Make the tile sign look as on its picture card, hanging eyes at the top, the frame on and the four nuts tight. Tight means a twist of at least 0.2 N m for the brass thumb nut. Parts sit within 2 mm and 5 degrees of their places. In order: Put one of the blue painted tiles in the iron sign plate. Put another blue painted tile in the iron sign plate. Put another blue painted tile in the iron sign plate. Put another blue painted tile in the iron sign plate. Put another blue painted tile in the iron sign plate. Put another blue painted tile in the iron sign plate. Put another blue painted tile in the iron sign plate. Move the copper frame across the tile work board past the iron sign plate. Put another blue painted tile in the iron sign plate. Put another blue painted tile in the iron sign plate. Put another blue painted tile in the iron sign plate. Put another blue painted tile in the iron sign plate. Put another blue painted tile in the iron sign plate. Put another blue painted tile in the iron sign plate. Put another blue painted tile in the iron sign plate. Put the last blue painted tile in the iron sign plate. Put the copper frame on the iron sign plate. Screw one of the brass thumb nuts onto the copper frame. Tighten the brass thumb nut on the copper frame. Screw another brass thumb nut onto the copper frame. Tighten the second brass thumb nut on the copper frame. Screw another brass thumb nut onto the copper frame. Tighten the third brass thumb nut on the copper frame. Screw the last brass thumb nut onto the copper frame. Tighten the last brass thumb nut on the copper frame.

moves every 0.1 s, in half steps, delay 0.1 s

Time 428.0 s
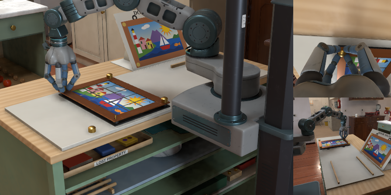C522 R417657670500600500600500497021t500481657i519500657m500521657r479500657e483570650

R500496500500408500500t500496500i504500500m500504500r496500500e506508502
R502500501500384500500
R502502501500378500500r498500500
R502502501500376500500t500498500i503500500
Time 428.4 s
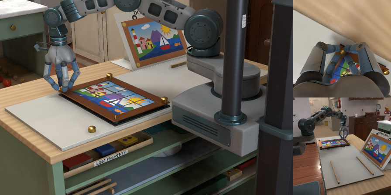C522 R417657670500600500587500549028t500477657i522500657m500524657r476500657e483571650

R501502498500376500500t500498500m500501500r499500500e507512503
R500500500500376500500i502500500
R502500501500376500500
R500500500500376500500t500499500
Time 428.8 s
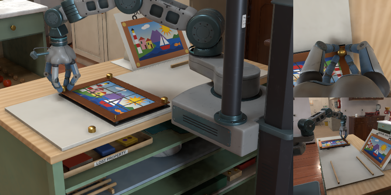C522 R417657671500600500516500599031t500475657i525500657m500525657r475500657e484573651

R500500500500376500500i501500500e503510503
R500500500500376500500
R501500498501376498500
R500500500501376498500e503510499
